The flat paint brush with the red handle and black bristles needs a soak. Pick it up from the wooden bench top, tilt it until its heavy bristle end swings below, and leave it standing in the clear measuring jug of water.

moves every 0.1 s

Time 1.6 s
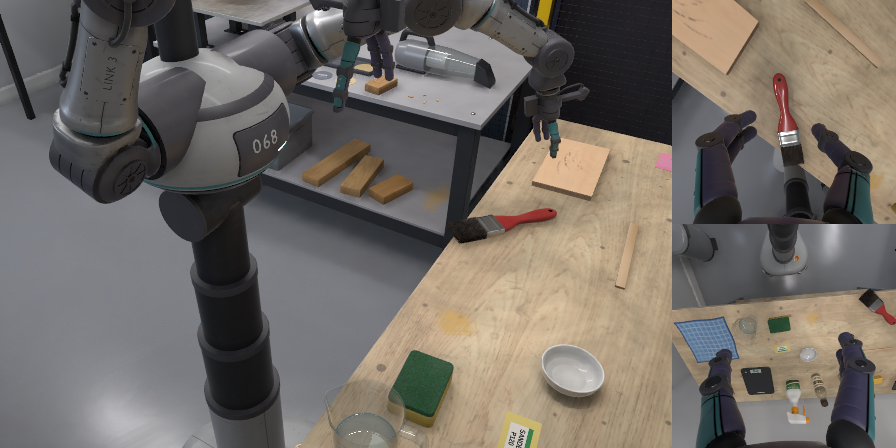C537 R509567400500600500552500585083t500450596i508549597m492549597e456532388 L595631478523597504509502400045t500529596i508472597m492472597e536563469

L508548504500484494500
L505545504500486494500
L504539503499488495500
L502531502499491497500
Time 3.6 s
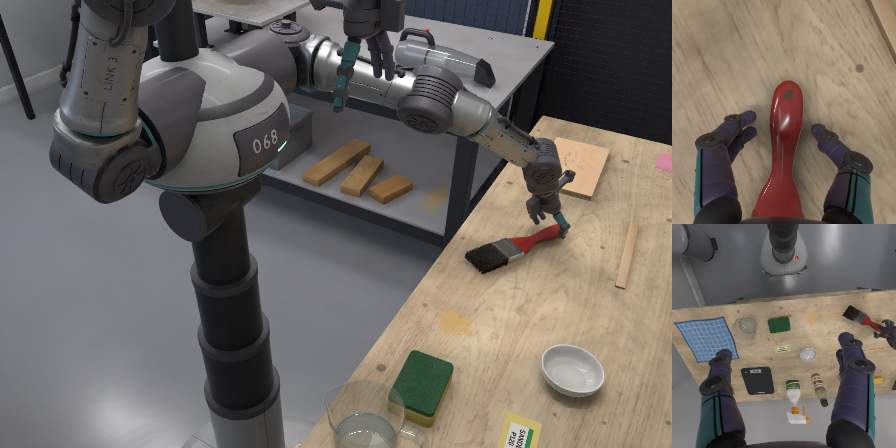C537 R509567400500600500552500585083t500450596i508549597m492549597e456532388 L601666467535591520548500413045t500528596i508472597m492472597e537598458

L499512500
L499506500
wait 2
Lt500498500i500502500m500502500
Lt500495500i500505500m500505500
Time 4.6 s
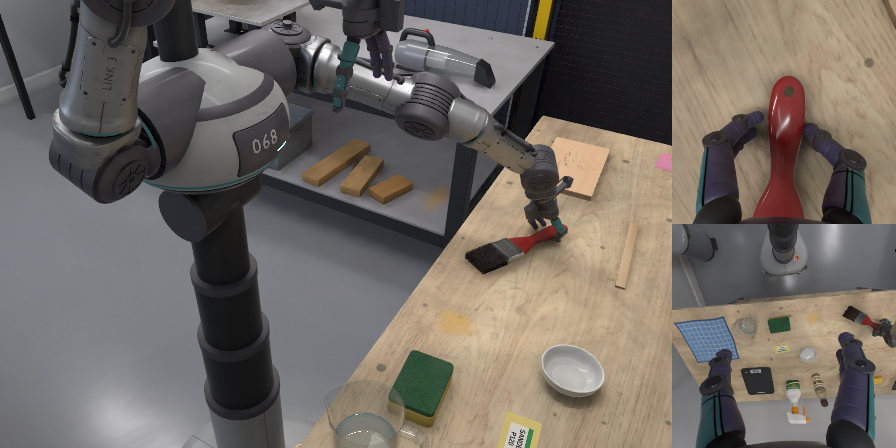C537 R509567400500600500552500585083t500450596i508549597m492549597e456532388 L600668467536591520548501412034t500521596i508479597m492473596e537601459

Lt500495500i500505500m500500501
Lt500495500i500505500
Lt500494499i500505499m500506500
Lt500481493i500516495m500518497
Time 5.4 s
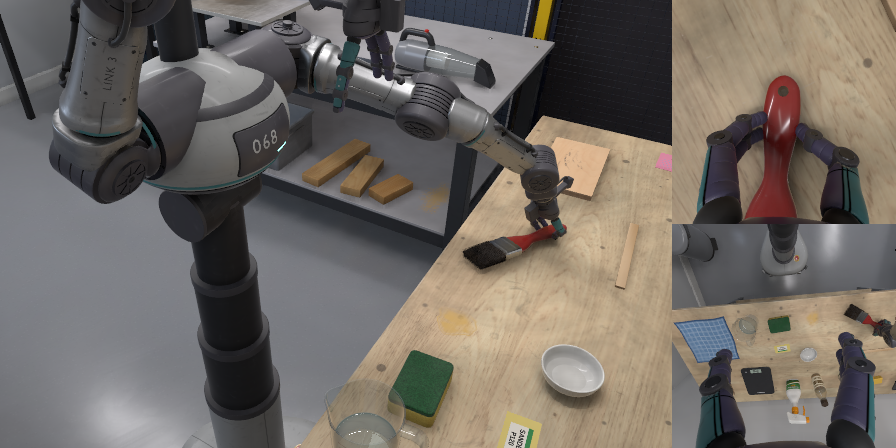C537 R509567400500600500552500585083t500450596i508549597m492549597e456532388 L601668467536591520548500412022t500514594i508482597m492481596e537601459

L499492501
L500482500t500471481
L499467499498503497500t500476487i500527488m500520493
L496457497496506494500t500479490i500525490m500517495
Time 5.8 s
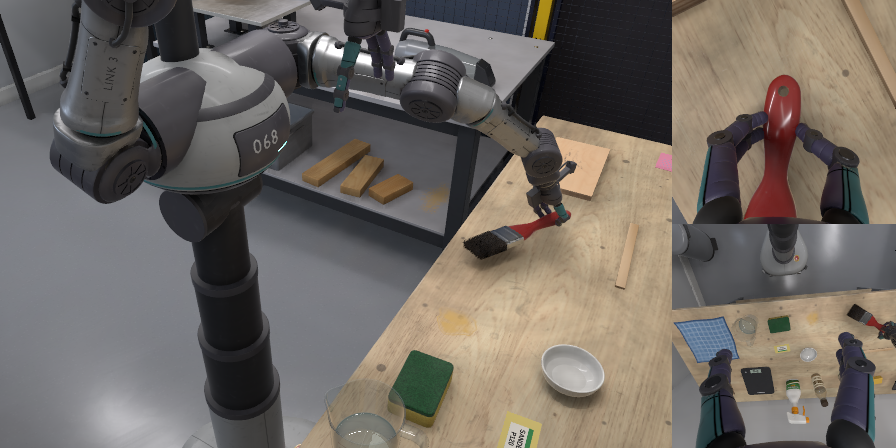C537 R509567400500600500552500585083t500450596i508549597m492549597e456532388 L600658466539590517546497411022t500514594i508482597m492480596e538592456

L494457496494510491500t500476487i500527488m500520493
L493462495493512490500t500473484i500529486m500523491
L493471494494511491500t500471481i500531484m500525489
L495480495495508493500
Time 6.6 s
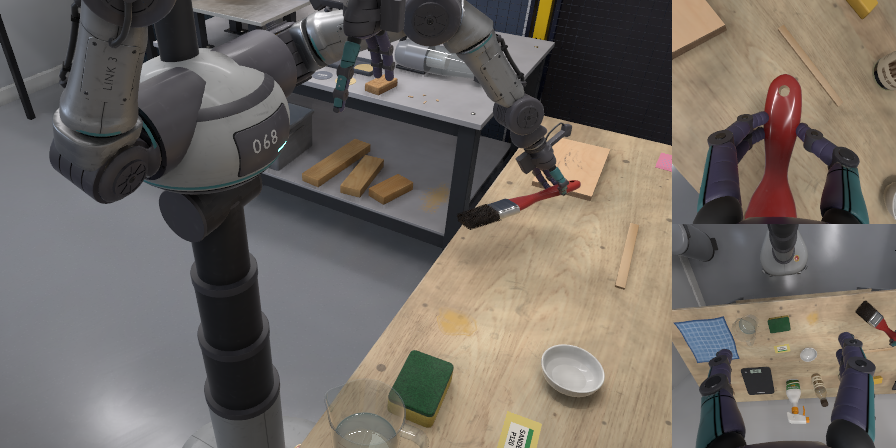C537 R509567400500600500552500585083t500450596i508549597m492549597e456532388 L598642463555584499527481406022t500515595i508482597m492481596e536565464

hold
hold
L497491497498504497500
L493481494496508494500
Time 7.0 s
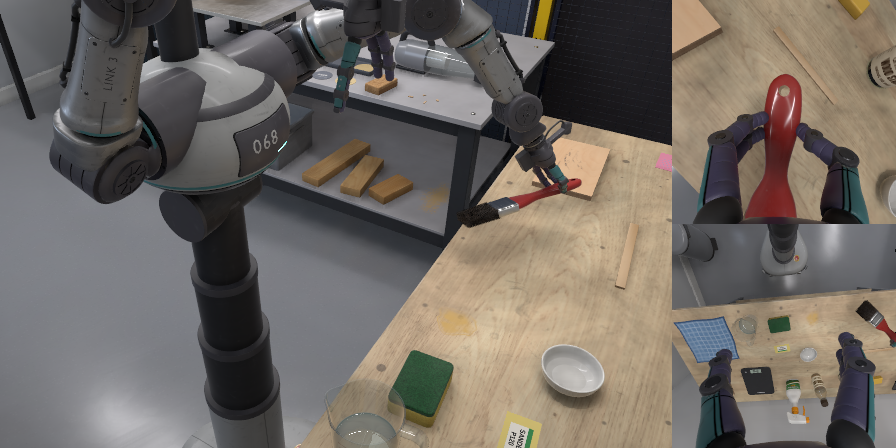C537 R509567399500600500552500585083t500450596i508549597m492549597e456532388 L597639462557582495523479405022t500515595i508482597m492481596e536564466

L489472490493511491500
L487466486491514488500
L484465481491515487500
L481466478491515487500
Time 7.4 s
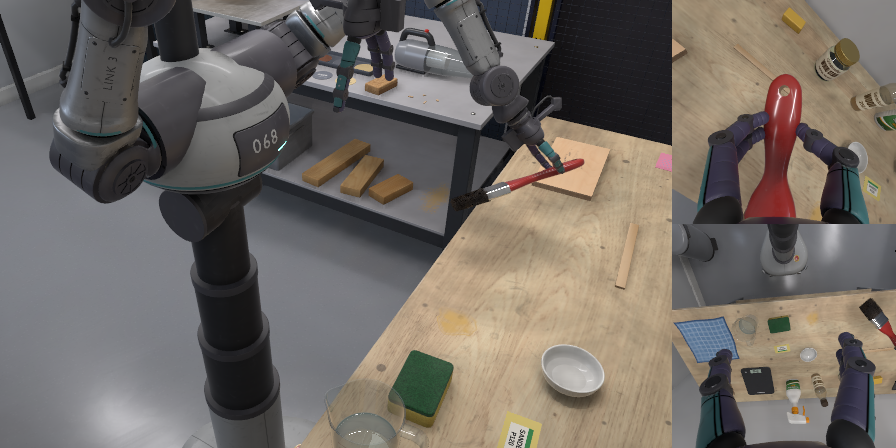C537 R509567400500600500552500585083t500450596i508549597m492549597e456532388 L591625455567569473499465406021t500514595i508483597m492481596e531554483

L479468476491515487500
L478470475490515487500
L476472472490515487500
L475474469491515487500e495505518
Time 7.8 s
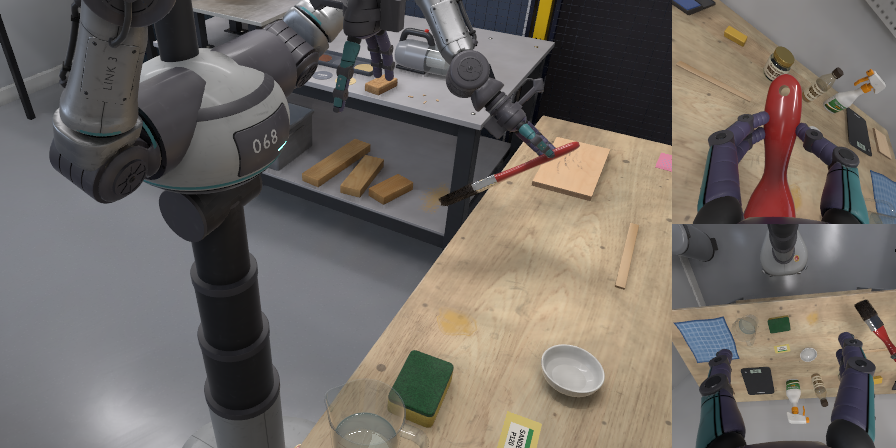C537 R509567400500600500552500585083t500450596i508549597m492549597e456532388 L581612443570549449470456416021t500514595i508483597m492481596e526554497

L474477467491515487500e499507512
L473480465490515487500e504510508
L471482464490515487500
L470484464491515488500
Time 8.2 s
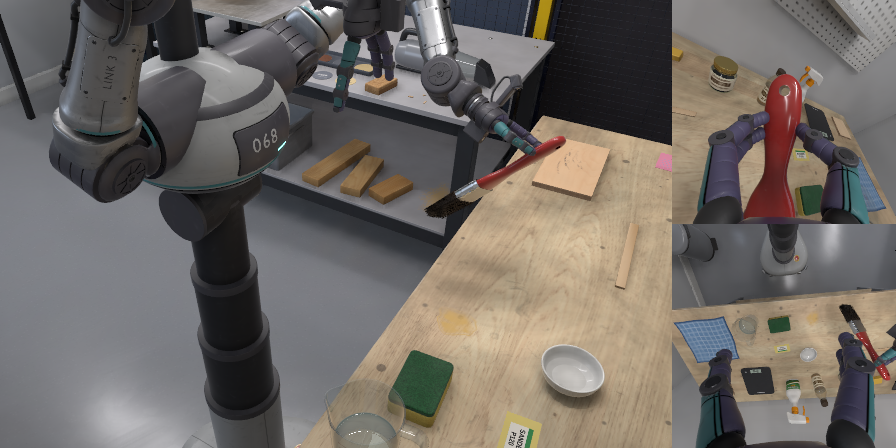C537 R509567400500600500552500585083t500450596i508549597m492549597e455532388 L569603427564527428444453432021t500514595i508483597m492481596e527557500

L469486463492514488500
L469487462491514488500t500472482m500525488
L469488462491514489500
L469490462492513489500
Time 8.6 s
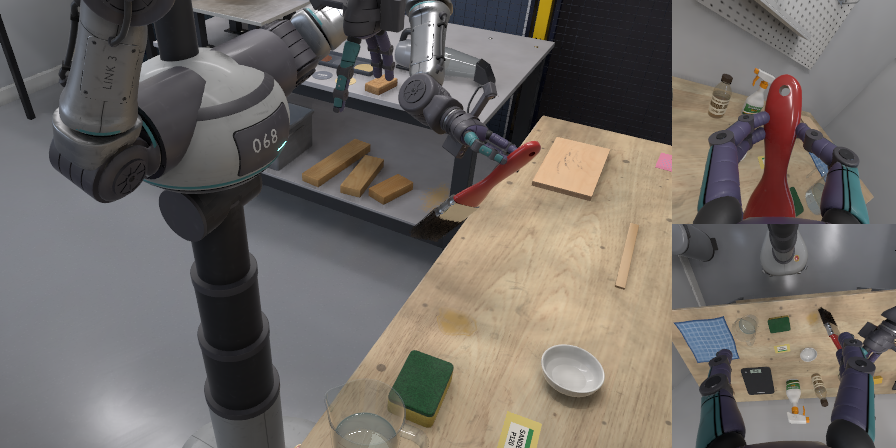C537 R509567400500600500552500585083t500450596i508549597m492549597e455532388 L555597410551507414424458451021t500514595i508483597m492481596e532560493

L469492462492513489500
L469493461492513489500
L468495461492513489500
L468495461492512489500e503507458
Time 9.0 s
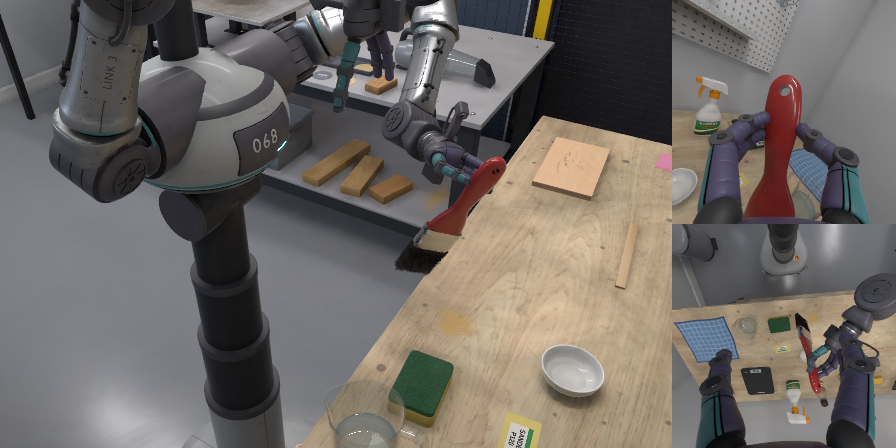C537 R509567400500600500552500585083t500450596i508549597m492549597e455532388 L541594393533489406410467472021t500514595i508483597m492481596e536563478

L468495461492512489500e499507457
L468496460492513490500e497509458
L468497459492513490500
L468499459492512489500
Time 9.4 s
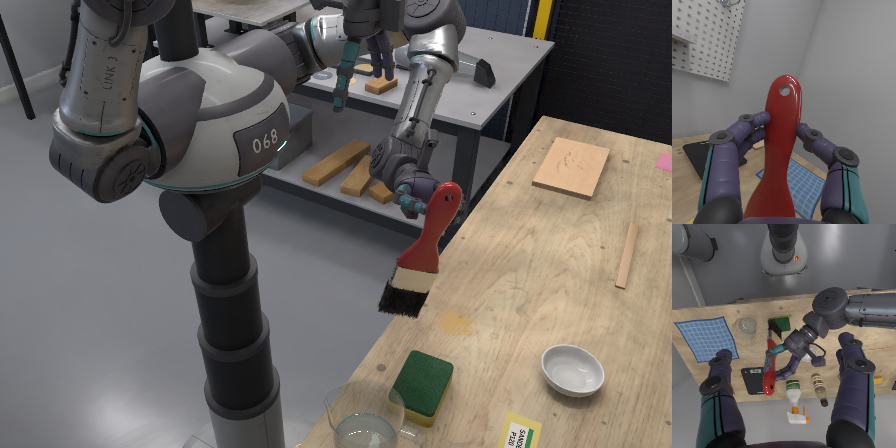C537 R509567400500600500552500585083t500450596i508549597m492549597e456532388 L527592375512474404402480493021t500514595i508483597m492481596e535567459

L468500459491512489500
L469500460492512490500t500474485i500527486m500523489
L473500466494510492500t500480491i500523490m500517493
L478501472495507494500
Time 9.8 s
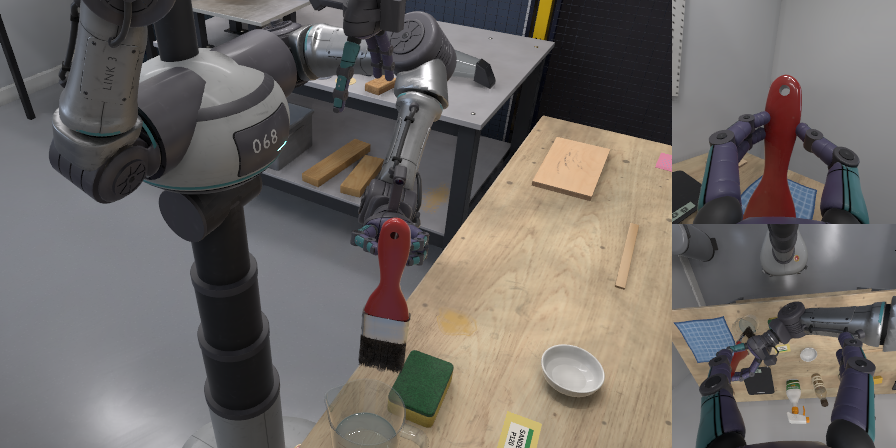C537 R509567399500600500552500585083t500450596i508549597m492549597e456532388 L514592359493463407401494510021t500515595i508484597m492482596e530574443

L483501479497504496500
L488501486t500476487i500524488m500519491
L494501493t500473484i500526486m500521490
Lt500470481i500528484m500523488
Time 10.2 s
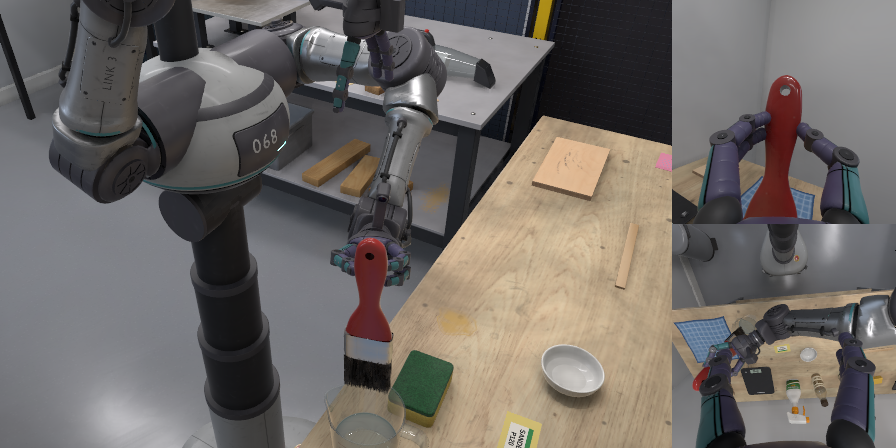C537 R509567399500600500552500585083t500450596i508549597m492549597e456532388 L510593354490461408401497513021t500515595i508484597m492482596e526577437

hold
Lm500523489
L500500500499500500500
L501502500496500501500
L501507500493500501500
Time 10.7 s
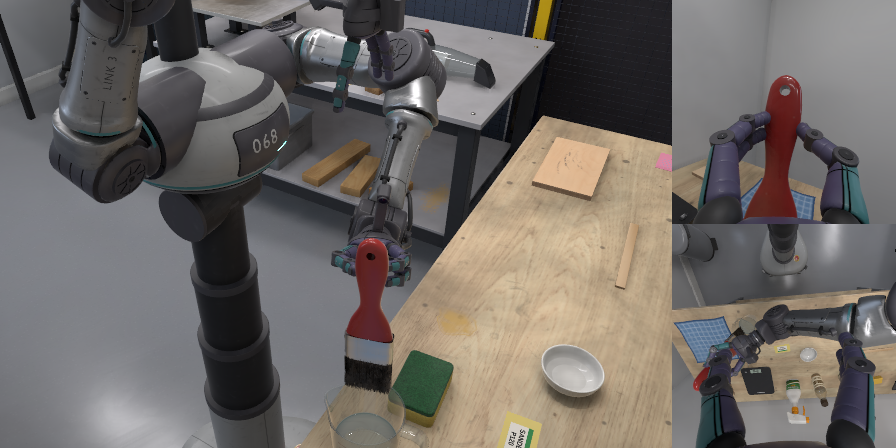C537 R509567400500600500552500585083t500450596i508549597m492549597e455532388 L510593354490459409401496513021t500515595i508484597m492482596e526578436

L501520501494500501500
L500533501
L499538500
L500538500
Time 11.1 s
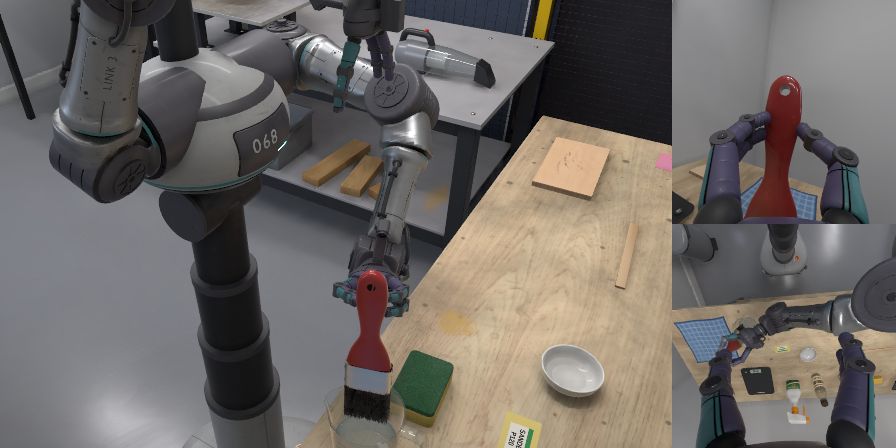C537 R509567400500600500552500585083t500450596i508549597m492549597e456532388 L511606354490454412401496513021t500515595i508484597m492482596e524590434

L500538500
L500537500
L500531500
L500524500
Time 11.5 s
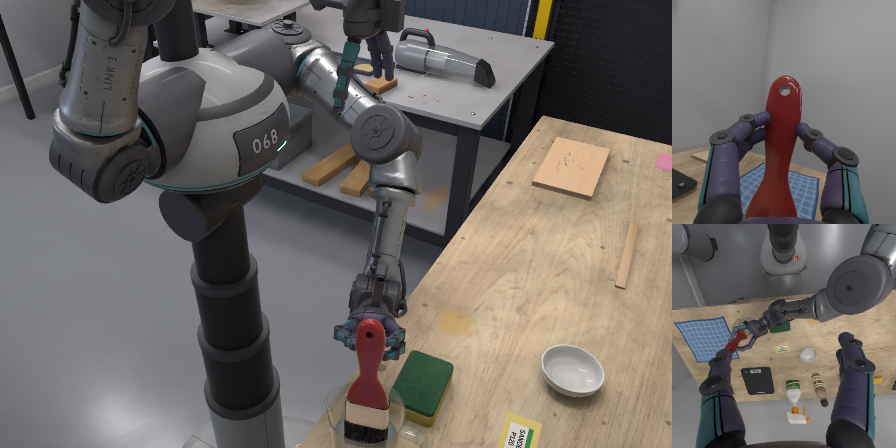C537 R509567400500600500552500585083t500450596i508549597m492549597e456532388 L511621354490454412401496513021t500515595i508484597m492482596e519602432

L500516500
L499509500t500473485i500527486m500521491
L500504500t500479491i500522490m500516494
hold
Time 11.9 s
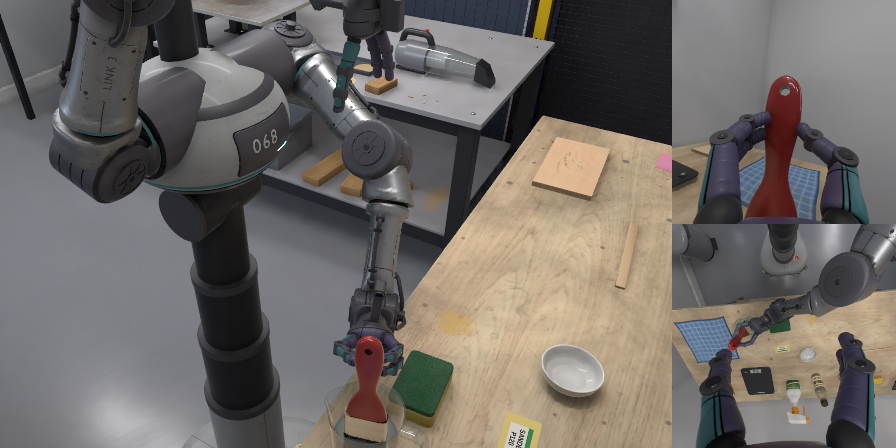C537 R509567400500600500552500585083t500450596i508549597m492549597e456532388 L511626354490454412401496513021t500515595i508484597m492482596e516607432

Lt500479490
Lt500478490
L500500500t500483493i500517494m500512496
Lt500494498i500506498m500504499
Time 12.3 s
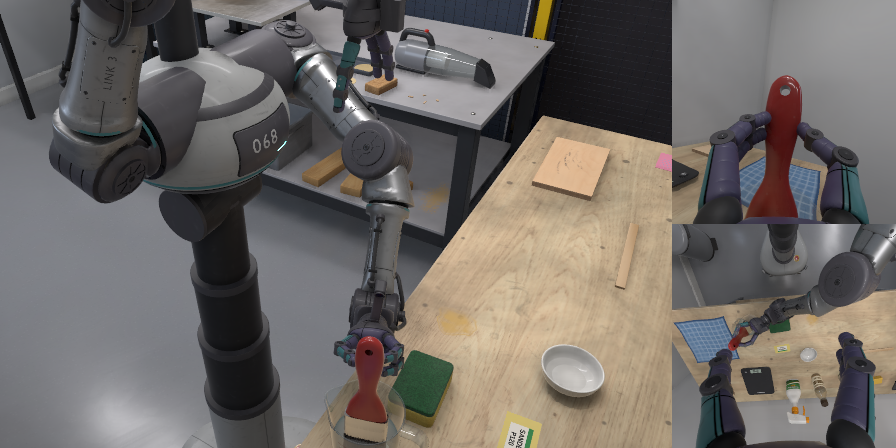C537 R509567400500600500552500585083t500450596i508549597m492549597e456532388 L511626354490454412401496513021t500516596i508484597m492482596e516607432

Lt500501500i500499500m500499500
hold
Lt500501500i500499500
Li500499500m500499500
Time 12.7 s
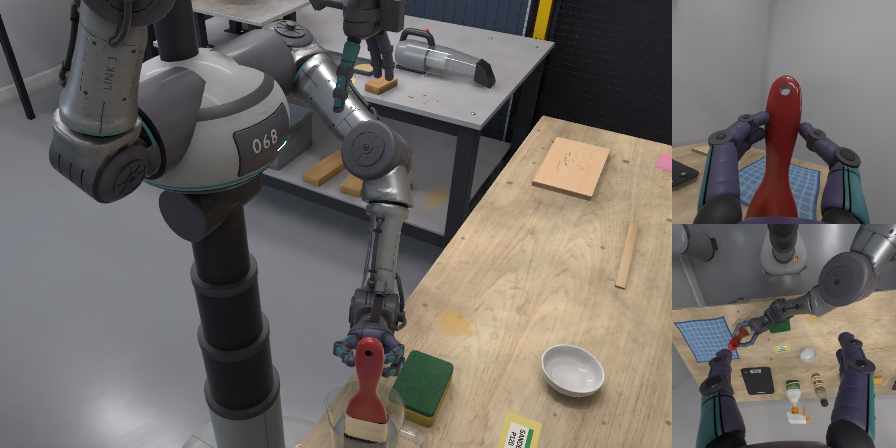C537 R509567400500600500552500585083t500450596i508549597m492549597e456532388 L511626354490454412401496513025t500518596i508483597m492480596e516607432

Lt500503500i500497500m500498500
Lt500508500i500493500m500493500
Lt500508500i500492500m500493501
Lm500495501
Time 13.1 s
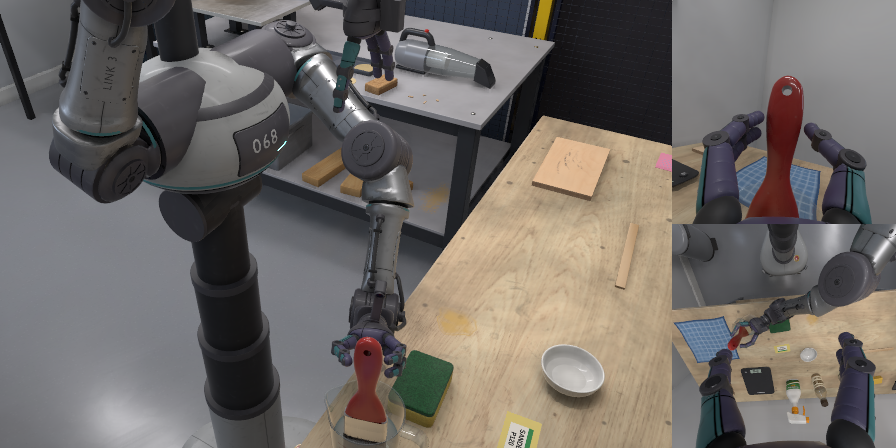C537 R509567400500600500552500585083t500450596i508549597m492549597e456532388 L511626354490454412401496513037t500524596i508477597m492475596e516607432

Li500497500m500499500
Lm500501500
L500500502
L501502508
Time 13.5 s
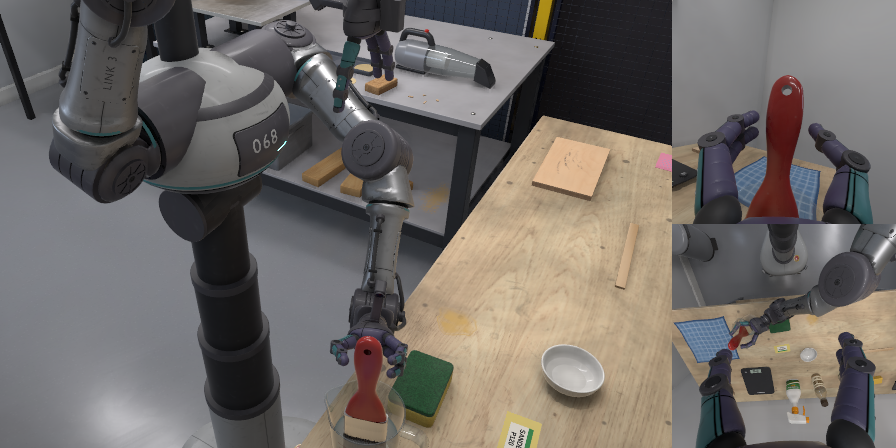C537 R509567400500600500552500585083t500450596i508549597m492549597e456532388 L511626354490454412401496513041t500526596i508475597m492474597e517607432

L502504516
L503503526
L504499533
L504490535
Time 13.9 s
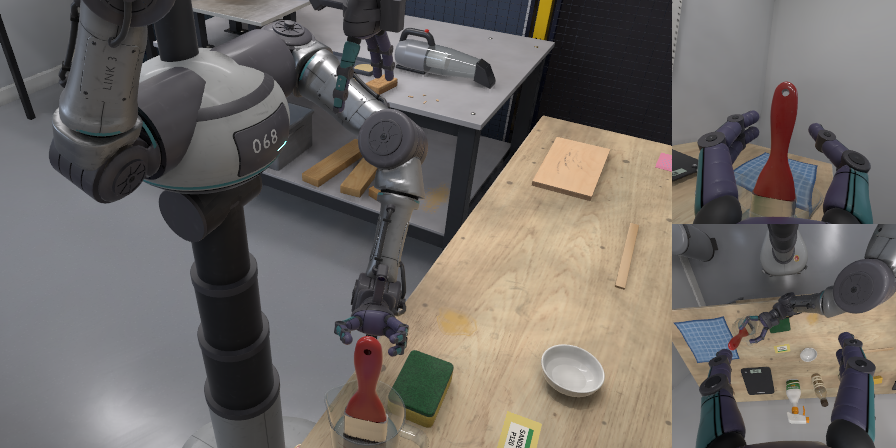C537 R509567400500600500552500585083t500450596i508549597m492549597e455532388 L512627362490454412401496513041t500526596i508475597m492474597e524604437

L503481532
L502480524
L501484516
L500491508
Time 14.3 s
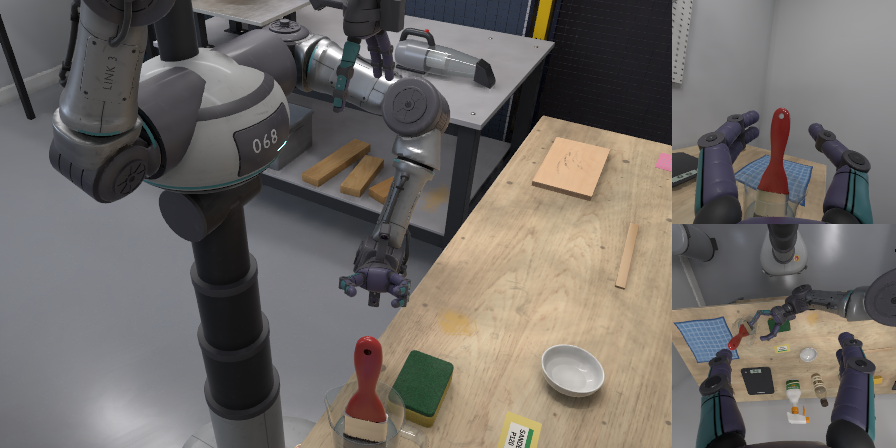C537 R509567400500600500552500585083t500450596i508549597m492549597e455532388 L513620375490454412401496513041t500526596i508475597m492474597e531594443

hold
hold
hold
hold
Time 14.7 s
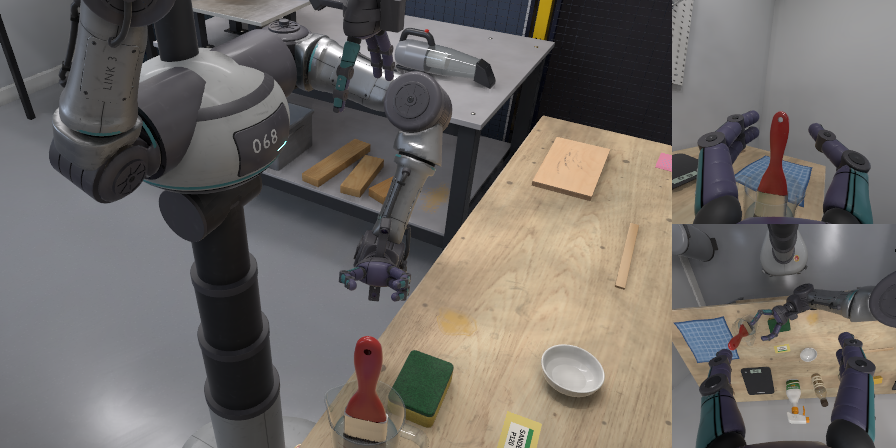C537 R509567400500600500552500585083t500450596i508549597m492549597e456532388 L513619376490454412401496513041t500526596i508475597m492474597e531594444

hold
hold
hold
L500499500
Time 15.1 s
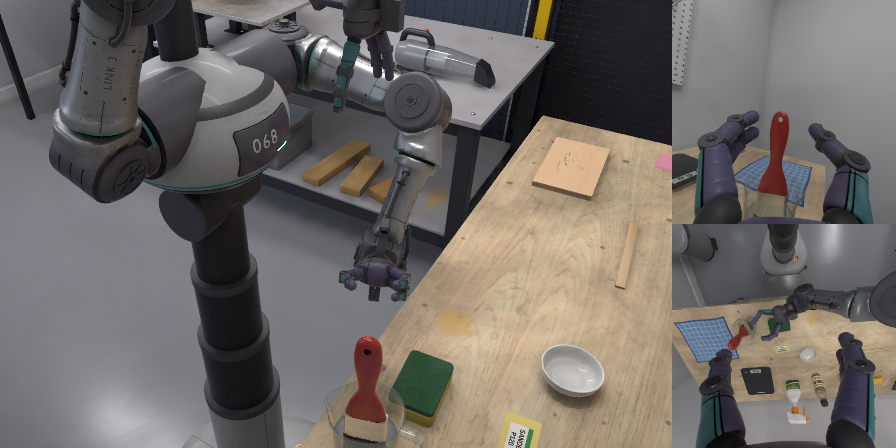C537 R509567400500600500552500585083t500450596i508549597m492549597e456532388 L513619376490454412401496513041t500526596i508475597m492474597e531594443

done
